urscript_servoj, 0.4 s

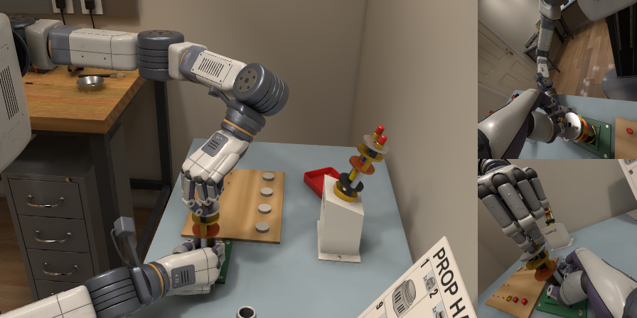R joints 21 50 -40 106 94 -16 27, 539 -107 864, 5 93 -36, 99 -1 12, 8, tips 22 30 124, 17 62 125, 6 43 72, -10 40 64, -21 39 58. L joints 89 -5 -83 44 123 -92 -85, 540 -119 962, -2 -2 -100, 72 69 -3, 4, tips 18 -37 124, 24 -58 126, 5 -54 124, -10 -41 57, -22 -41 52. Torso joints 629. Base. Camera 677 -841 1475, -9 86 -50, 99 11 1
servoj([0.3673, 0.8703, -0.6993, 1.8561, 1.6382, -0.2834, 0.4797]) # right
rq_move(234) # right
set_thumb([0.022, 0.030, 0.124]) # right
set_index([0.017, 0.062, 0.125]) # right
set_middle([0.006, 0.043, 0.072]) # right
set_ring([-0.010, 0.040, 0.064]) # right
set_little([-0.021, 0.039, 0.058]) # right
servoj([1.5619, -0.0902, -1.4453, 0.7687, 2.1474, -1.6012, -1.4800]) # left
rq_move(244) # left
set_thumb([0.018, -0.037, 0.124]) # left
set_index([0.024, -0.058, 0.126]) # left
set_middle([0.005, -0.054, 0.124]) # left
set_ring([-0.010, -0.041, 0.057]) # left
set_little([-0.022, -0.041, 0.052]) # left
set_torso([0.629])
set_base([0.000, 0.000, 0.0000])

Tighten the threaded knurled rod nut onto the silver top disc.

servoj([0.3720, 0.8675, -0.7142, 1.8419, 1.6241, -0.2955, 0.4882]) # right
rq_move(233) # right
set_thumb([0.015, 0.030, 0.124]) # right
set_index([0.015, 0.063, 0.125]) # right
servoj([1.5907, -0.1936, -1.4880, 0.5816, 2.1791, -1.7363, -1.6788]) # left
rq_move(255) # left
set_thumb([0.014, -0.052, 0.119]) # left
set_index([0.022, -0.046, 0.121]) # left
set_middle([0.006, -0.053, 0.124]) # left
set_ring([-0.011, -0.042, 0.056]) # left
set_little([-0.022, -0.042, 0.051]) # left
set_torso([0.626])
